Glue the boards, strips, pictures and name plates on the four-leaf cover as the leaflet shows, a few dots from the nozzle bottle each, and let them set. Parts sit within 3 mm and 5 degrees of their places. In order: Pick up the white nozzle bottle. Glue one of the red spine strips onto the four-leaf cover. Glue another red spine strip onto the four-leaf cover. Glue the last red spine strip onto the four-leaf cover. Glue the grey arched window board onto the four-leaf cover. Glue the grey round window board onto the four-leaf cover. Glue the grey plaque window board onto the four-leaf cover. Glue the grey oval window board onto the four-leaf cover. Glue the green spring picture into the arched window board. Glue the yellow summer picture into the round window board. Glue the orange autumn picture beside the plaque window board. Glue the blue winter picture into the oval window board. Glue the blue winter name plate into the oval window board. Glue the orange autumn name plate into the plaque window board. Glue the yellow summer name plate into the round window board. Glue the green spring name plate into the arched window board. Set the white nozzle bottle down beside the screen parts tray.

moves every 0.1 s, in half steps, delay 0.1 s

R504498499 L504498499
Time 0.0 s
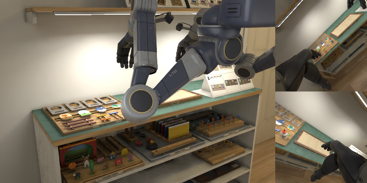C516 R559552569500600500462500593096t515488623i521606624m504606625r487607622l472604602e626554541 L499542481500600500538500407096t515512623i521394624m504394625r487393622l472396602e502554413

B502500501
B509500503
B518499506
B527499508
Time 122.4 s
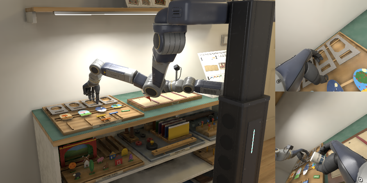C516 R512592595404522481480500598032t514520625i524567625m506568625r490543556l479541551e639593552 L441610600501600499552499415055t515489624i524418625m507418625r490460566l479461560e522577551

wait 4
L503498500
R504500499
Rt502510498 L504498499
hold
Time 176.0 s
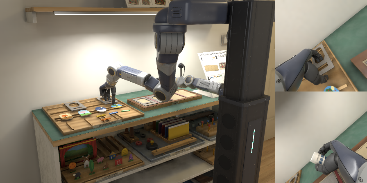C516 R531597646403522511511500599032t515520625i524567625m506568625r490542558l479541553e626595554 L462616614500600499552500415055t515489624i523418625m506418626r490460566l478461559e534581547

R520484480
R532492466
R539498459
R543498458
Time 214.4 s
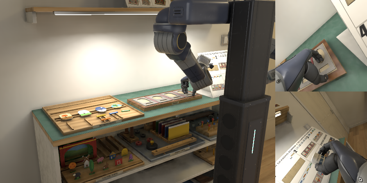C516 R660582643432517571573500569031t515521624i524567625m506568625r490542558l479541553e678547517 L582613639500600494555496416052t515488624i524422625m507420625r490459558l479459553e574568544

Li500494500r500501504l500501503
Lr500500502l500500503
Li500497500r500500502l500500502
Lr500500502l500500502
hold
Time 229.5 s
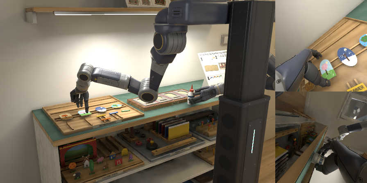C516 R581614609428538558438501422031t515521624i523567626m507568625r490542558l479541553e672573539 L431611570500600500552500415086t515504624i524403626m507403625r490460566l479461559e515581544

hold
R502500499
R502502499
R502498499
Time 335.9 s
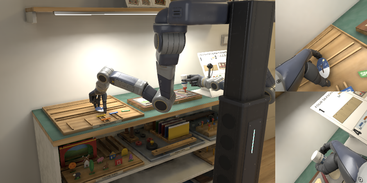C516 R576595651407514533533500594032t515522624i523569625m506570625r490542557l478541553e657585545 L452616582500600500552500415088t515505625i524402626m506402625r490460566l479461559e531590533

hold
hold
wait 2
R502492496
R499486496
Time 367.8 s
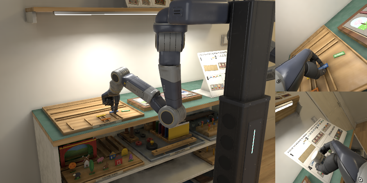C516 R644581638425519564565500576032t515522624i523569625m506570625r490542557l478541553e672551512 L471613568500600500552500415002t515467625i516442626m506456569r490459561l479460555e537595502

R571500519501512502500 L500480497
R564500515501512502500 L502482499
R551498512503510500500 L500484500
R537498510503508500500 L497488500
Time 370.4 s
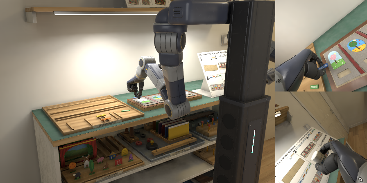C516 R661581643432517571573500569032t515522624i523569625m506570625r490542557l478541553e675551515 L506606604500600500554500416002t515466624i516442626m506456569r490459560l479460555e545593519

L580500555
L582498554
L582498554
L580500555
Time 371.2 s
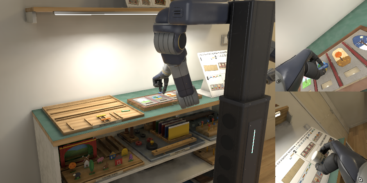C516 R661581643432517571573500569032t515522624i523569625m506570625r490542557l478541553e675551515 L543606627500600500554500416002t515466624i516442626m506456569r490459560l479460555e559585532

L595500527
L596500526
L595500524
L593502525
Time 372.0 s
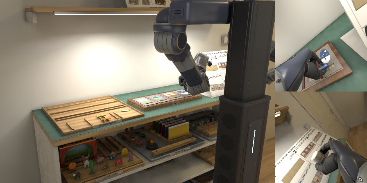C516 R661581643432517571573500569032t515522624i523569625m506570625r490542557l478541553e675551515 L579608638499600500554500416002t515466624i516442626m506456569r490459560l479460555e570573540

L513512500
hold
hold
hold
hold
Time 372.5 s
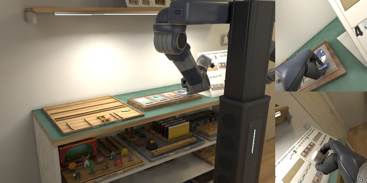C516 R661581643432517571572500569032t515522624i523569625m506570625r490542557l478541553e675551515 L582611638500600500554500416002t515466624i516442626m506456569r490459560l479460555e571572541

hold
L498498497
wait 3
L499500498
L500502500500498500500
L500502500
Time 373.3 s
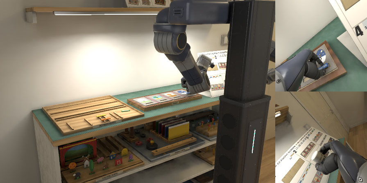C516 R661581643432517571572500569032t515522624i523569625m506570625r490542557l478541553e675551515 L582611638500600500554500416002t515466624i516442626m506456569r490459560l479460555e571572541

L502500499
L500500497
L499500498
L499500498
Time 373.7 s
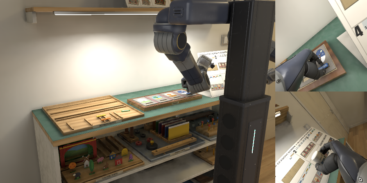C516 R661581643432517571572500569032t515522624i523569625m506570625r490542557l478541553e675551515 L582611638500600500555500416002t515466624i516442626m506456569r490459560l479460555e571572542

L499500498
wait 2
Lt500495499i501505499
Lt500498500i500502500
Lt500501500i500499500
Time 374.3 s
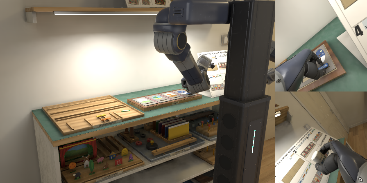C516 R661581643432517571572500569032t515522624i523569625m506570625r490542557l478541553e675551515 L582612639500600500555500416002t515466624i516442626m506456569r490459560l479460555e571572542

Lt500502500i499498500
Lt500504499i499497499
Lt500504500i499496500
Lt500504500i499494500m500500502r500500502l500500502
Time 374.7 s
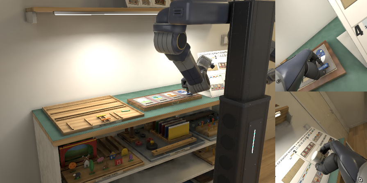C516 R661581643432517571572500569032t515522624i523569625m506570625r490542557l478541553e675551515 L582612638500600500555500416006t515469624i515440626m506456569r490459560l479460555e571572542

Lt500501500i500496500m500501503l500501502
Lm500501503l500501503
Lm500500502r500500502l500500502
Lm500500502r500500502
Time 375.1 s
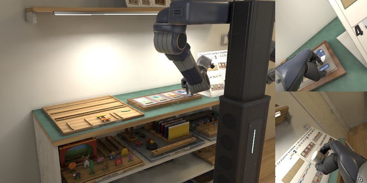C516 R661581643432517571572500569032t515522624i523569625m506570625r490542557l478541553e675551515 L582612638500600500555500416010t515471624i515435626m506457572r490459563l478461558e571572542

Ll501500501
Lm500499502r500500502
Lm500499501
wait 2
L497498500
L497496502
L496496505
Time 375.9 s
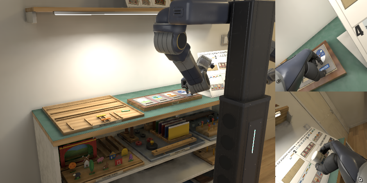C516 R661581643432517571572500569032t515522624i523569625m506570625r490542557l478541553e675551515 L582611639500600500555500416010t515471624i515435626m506456574r490459565l479461559e571572542

L493496508
L490496507
L492498506
L493500508
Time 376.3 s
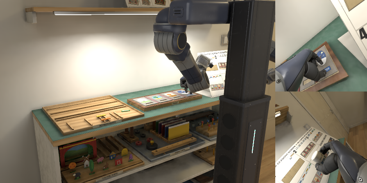C516 R661581643432517571572500569032t515522624i523569625m506570625r490542557l478541553e675551515 L581611641500600500555500416010t515471624i515435626m506456574r490459565l479461559e571571544

L495500506
L495502504
L498502501
hold
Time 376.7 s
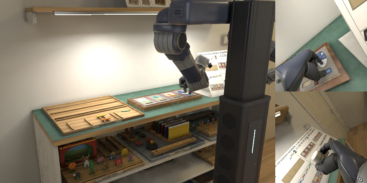C516 R661581643432517571572500569032t515522624i523569625m506570625r490542557l478541553e675551515 L580612642500600500555500416010t515471624i515435626m506456574r490459565l479461559e570570545

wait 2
L498500497
L498502497
L499502498
L500504497
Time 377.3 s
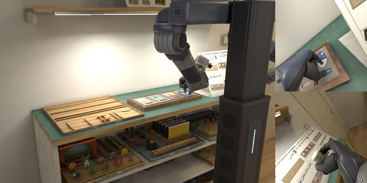C516 R661581643432517571572500569032t515522624i523569625m506570625r490542557l478541553e675551515 L580612643500600500555501416010t515471624i515436626m506456574r490459565l479461559e570570545

hold
Li499500499
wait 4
L495488496i500499501
L487472492
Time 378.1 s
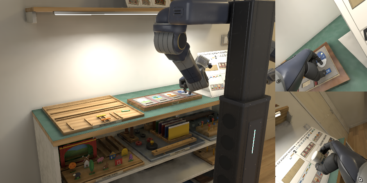C516 R661581643432517571573500569032t515522624i523569625m506570625r490542557l478541553e675551515 L580612642500600500555500416010t515471624i515436625m507456574r490459565l479461559e570570545

L465468486
L441476477
L425486473
L421490471500502500500
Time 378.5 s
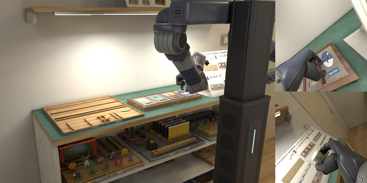C516 R661581643432517571572500569032t515522624i523569625m506570625r490542557l478541553e675551515 L571606639500600500555500416010t515471624i515435626m507456574r490459565l479461559e567575541

L419492471
L417492469498502501500
L417492469e480520483
L419490471500502500500
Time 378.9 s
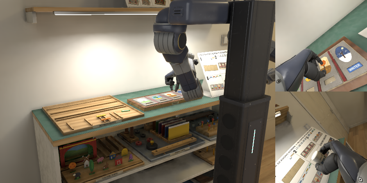C516 R661581643432517571572500569032t515522624i523569625m506570625r490542557l478541553e675551515 L553605633499600500554500416010t515471624i515435626m507456574r490459565l479461559e561581536

L420492470
R498498497 L421494464
R484498495500498500500 L423496457
R466498491500494500500 L425500453
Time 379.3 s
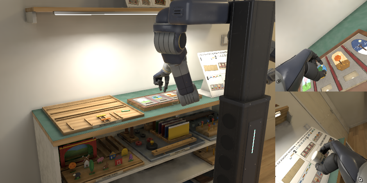C516 R661581643432517571572500569032t515522624i523569625m506570625r490542557l478541553e675551515 L535603626500600500553500415010t515471624i515435626m507456574r490459565l479461559e555586532

R448498487500490500500 L429500451
R434498484500488500500 L430500450
R425498486500486500500 L429500448e482514479
R420500487500486500500 L429498448
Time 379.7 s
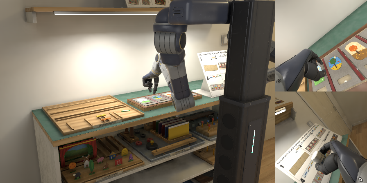C516 R648581640427517566567500574032t515522624i523569625m506570625r490542557l478541553e673552514 L519603616500600500553500415010t515471624i515435626m507456574r490459565l479461559e550590526

R422502486500486500500 L432498448
R422500486500486500500 L431500447
R422500486500484500500 L431500447
R420500487500484500500 L431500447
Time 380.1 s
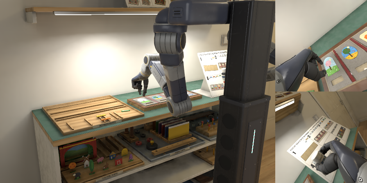C516 R630582638420517558559500581032t515522624i523569625m506570625r490542557l478541553e672555514 L504603604500600500553500415010t515471624i515435626m507456574r490459565l479461559e545592521

R421500484500484500500 L429502448
R421498484500486500500 L429502448
R421498484500486500500 L431502447
R422500486500484500500 L434500444
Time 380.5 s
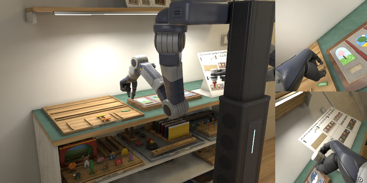C516 R613582635414517549549501587032t515522624i523569625m506570625r490542557l478541553e670560516 L488604593500600500553500415010t515471624i515435626m507456574r490459565l479461559e541593519

R420502487500484500500 L440500440e492500499
R420504487501484502500 L448502434
R422506488501484502500 L458506427
R422510488501484502500 L463506420
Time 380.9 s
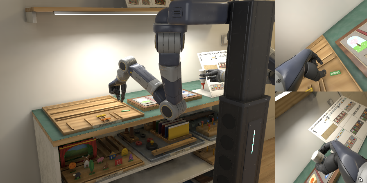C516 R597583632410516539540501592032t515522624i523569625m506570625r490542557l478541553e669565520 L477604582500600500553500415010t515471624i515435626m507456574r490459565l479461559e539594518

R422510488501484502500 L465504419
R422510488501484502500 L466504421
R423510490501484502500 L468506419
R424512489500484500500 L469506421
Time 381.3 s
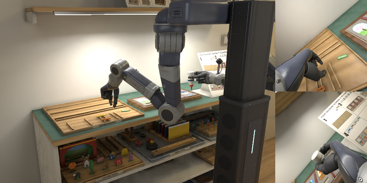C516 R577585629405515527527500596032t515522624i523569625m506570625r490542557l478541553e664576530 L468605562500600500553500415010t515471624i515435626m507456574r490459565l479461559e537595509

R432514488498486501500 L475512429
R443516490500488503500 L482520439
R462518493501492502500 L492524459
R482520496 L499524478
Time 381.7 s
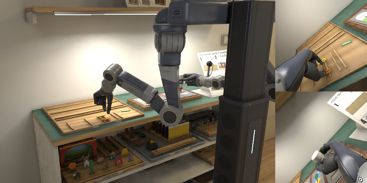C516 R562589627402513517517501599032t515522624i523569625m506570625r490542557l478541553e660581536 L463609548500600500553500415010t515471624i515435626m507456574r490459565l479461559e537595502

R496512498 L501514492
hold
hold
hold
hold
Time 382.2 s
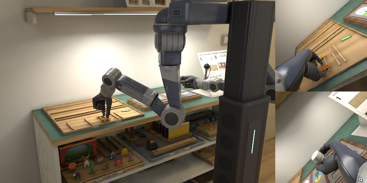C516 R561591627402514517517500599032t515522624i523569625m506570625r490542557l478541553e659582536 L463612547500600500553500415010t515471624i515435626m507456574r490459565l479461559e537595498

hold
L503500498
hold
hold
hold
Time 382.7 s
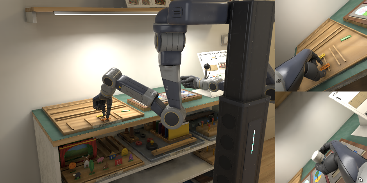C516 R561591627402514517517500599032t515522624i523569625m506570625r490542557l478541553e659582536 L463612546500600500553500415010t515471624i515435626m507456574r490459565l479461559e538595498

L501500502
L501504502
L501506502
R502500499 L500508500
R504502499 L500510500
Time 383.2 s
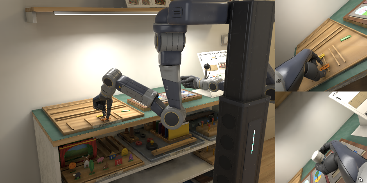C516 R561591627402514517517500599032t515522624i523569625m506570625r490542557l478541553e659582536 L463613547500600500553500415010t515471624i515435626m507456574r490459565l479461559e538595496

R506506501 L502510499
R506510501 L502510499
R506510501 L500508500
R506510501 L502506499
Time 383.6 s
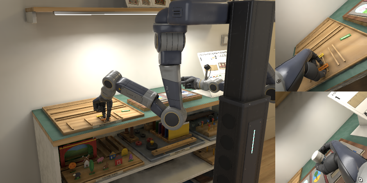C516 R562593627402514517517500599032t515522624i523569625m506570625r490542557l478541553e659582536 L463615547500600500553500415010t515471624i515435626m507456574r490459565l479461559e538595494

R503508500 L502504499
hold
hold
hold
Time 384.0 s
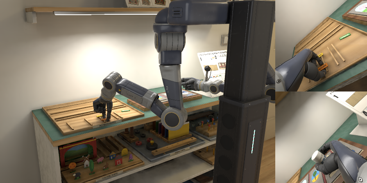C516 R562594628402514517517500599032t515522624i523569625m506570625r490542557l478541553e659582536 L463616547500600500553500415010t515471624i515435626m507456574r490459565l479461559e538595493

R500500497
R500502497
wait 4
R502500499
R499494498
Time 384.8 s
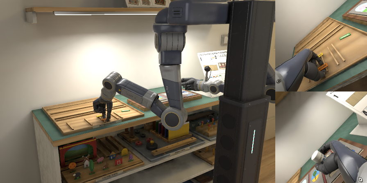C516 R562594627402513517517500599032t515522624i523569625m506570625r490542557l478541553e659582536 L463616547500600500553500415010t515471624i515435626m507456574r490459565l479461559e538595493

R496488498
R490490493
R482496489
R486504491
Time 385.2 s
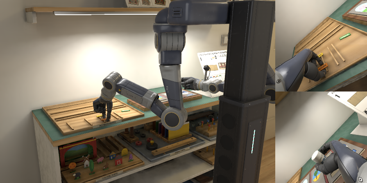C516 R560593626402514517517500599032t515522624i523569625m506570625r490542557l478541553e657583535 L463616547500600500553500415010t515471624i515435626m507456574r490459565l479461559e538595493

R496510495
R500506497
hold
R502502499
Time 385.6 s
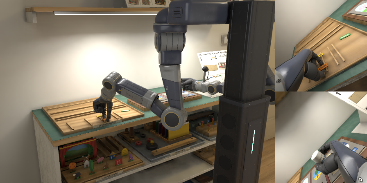C516 R559595626402513517517500599032t515522624i523569625m506570625r490542557l478541553e656583535 L463616547500600500553500415010t515471624i515435626m507456574r490459565l479461559e538595493

hold
R502502499
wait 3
R502500499
R502494499
R500488497
R491490492
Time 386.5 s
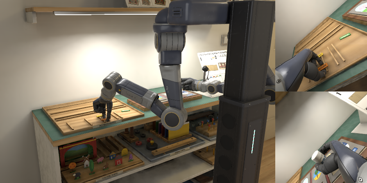C516 R559594626402514517517500599032t515522624i523569625m506570625r490542557l478541553e656583534 L463616547500600500553500415010t515471624i515435626m507456574r490459565l479461559e538595493

R482496486
R487502490
R496508495
R500508497
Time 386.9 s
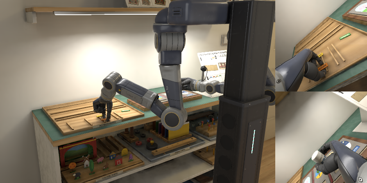C516 R556594624402514517517500599032t515522624i523569625m506570625r490542557l478541553e654583533 L463616547500600500553500415010t515471624i515435626m507456574r490459565l479461559e538595493

hold
hold
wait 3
R503494500 L502500499
R503486500 L500502497
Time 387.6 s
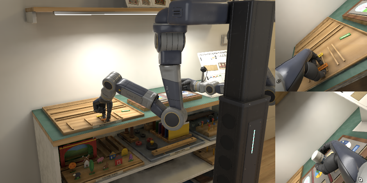C516 R556594624402514517517500599032t515522624i523569625m506570625r490542557l478541553e654584533 L463616547500600500553500415010t515471624i515435626m507456574r490459565l479461559e538595493

R502476499
R500472497
R500472497
R502476499
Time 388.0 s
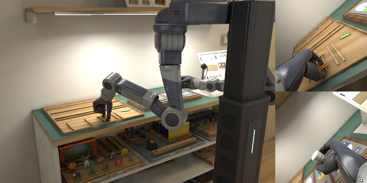C516 R556589624402514517517500599032t515522624i523569625m506570625r490542557l478541553e654583533 L463617547500600500553500415010t515471624i515435626m507456574r490459565l479461559e538595492

R502486499
R502494499
hold
hold
Lt500496500i500506499
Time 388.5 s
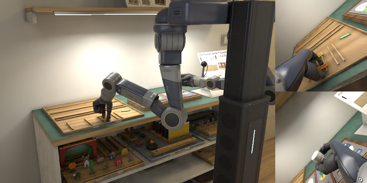C516 R556587624402514517517500599032t515522624i523569625m506570625r490542557l478541553e654583533 L463616547500600500553500415010t515471624i515435626m507456574r490459565l479461559e538595492

Li500506500
Lt500496500i501506500
Lt500496500i501505500
Lt500496500i501506500
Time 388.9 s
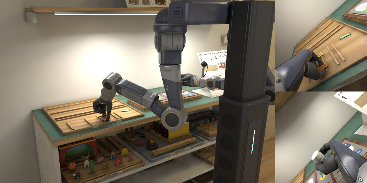C516 R556587624402514517517500599032t515522624i523569625m506570625r490542557l478541553e654583533 L463616547500600500553500415004t515467624i516441626m506456574r490459565l479461559e538595492

Lt500498499i500504499
Lt500497499i500505498m500500498r500500498l500499498
Lm500500497r500500497l500500498
Lt501494499i501505499m500500497l500500497
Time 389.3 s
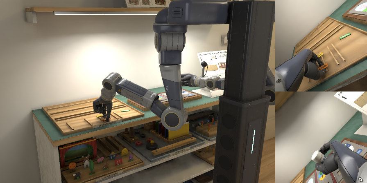C516 R556587624402514517517500599032t515522624i523569625m506570625r490542557l478541553e654583533 L463616547500600500553500415003t515468624i516442626m507456573r490459565l479461558e538595492

Lm500500497r500500497l500500498
hold
R502498499
R513492500
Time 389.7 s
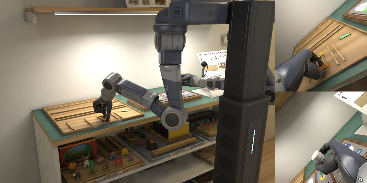C516 R556587624402514517517500599032t515522624i523569625m506570625r490542557l478541553e654583533 L463616547500600500553500415003t515467625i516442626m507456570r490459561l479461556e538595492

R526486501499504498500 Lm500500498l500499499
R544486502499508498500
R562490504500510497500
R572492504499512496500
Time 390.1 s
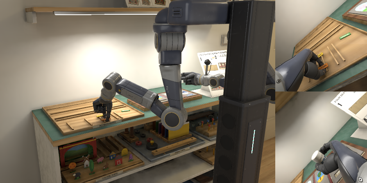C516 R565585625404515521522501598032t515522624i523569625m506570625r490542557l478541553e659579529 L463616547500600500553500415003t515467625i516442626m507456568r490459561l478460555e538595492

R575492504499514496500
R576492506500514497500
R576492506500512497500
R576492506498514497500
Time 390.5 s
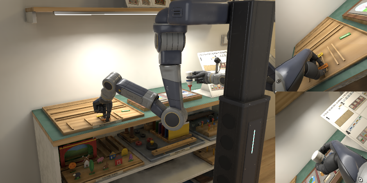C516 R582584627407518531531500595032t515522624i523569625m506570625r490542557l478541553e665570522 L463616547500600500553500415003t515467625i516442626m507456568r490459561l478460555e538595492

R576492506498514497500
R575492504500514497500
R574492505500512497500
R574492510499512498500 L499496498
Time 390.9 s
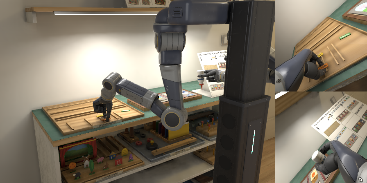C516 R599582628411521540541500591032t515522624i523569625m506570625r490542557l478541553e670560517 L463616547500600500553500415003t515467625i516442626m507456568r490459561l478460555e538595492

R574494512499512498500 L500492500
R575498517499512498500 L502486499
R573498521500512500500 L502482499
R573500521500510500500 L500480500
